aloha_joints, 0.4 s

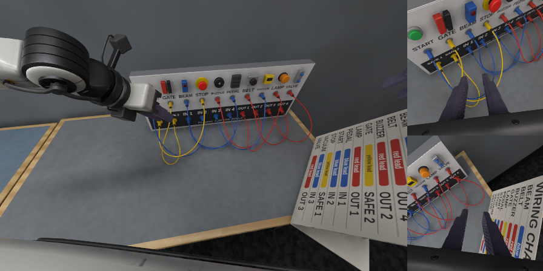R joints 137 75 -110 101 -80 87 -127, 489 -405 327, 45 10 -89, -40 -87 -30, 30. L joints 115 59 -104 133 -104 65 -110, 460 161 211, 52 -22 -82, -19 -97 14, 30. Torso joints 382. Base. Head 6 50. Camera 147 8 508, 65 7 -76, 10 -99 0
[2.003, 1.029, -1.822, 2.313, -1.814, 1.136, -1.914, 0.23, 2.399, 1.313, -1.924, 1.755, -1.391, 1.513, -2.208, 0.23, 0.382, 0.000, 0.000, 0.000, 0.101, 0.864]

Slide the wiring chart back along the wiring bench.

[2.051, 1.411, -1.794, 2.379, -1.664, 1.206, -2.412, 0.23, 2.489, 1.541, -1.824, 1.827, -1.365, 1.786, -1.996, 0.23, 0.382, 0.000, 0.000, 0.000, 0.101, 0.864]
